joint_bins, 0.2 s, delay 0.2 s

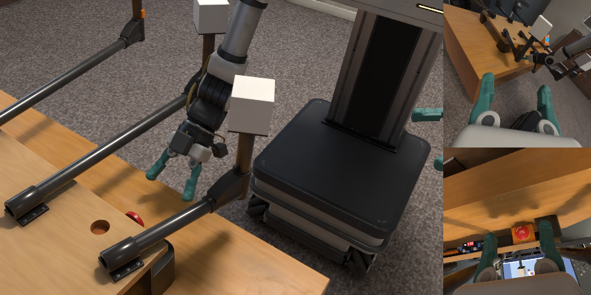R joints -9 82 -10 85 -1 -30 13, 579 -183 52, 70 -3 -71, 3 100 -1, 70. L joints 99 92 56 127 -10 18 85, 406 175 236, 57 -75 -34, -70 -66 27, 72. Torso joints 447. Camera 1002 163 617, -66 -38 -65, -55 83 7

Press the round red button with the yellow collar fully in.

132 142 129 96 127 142 128 0 128 128 128 128 128 128 128 255 128
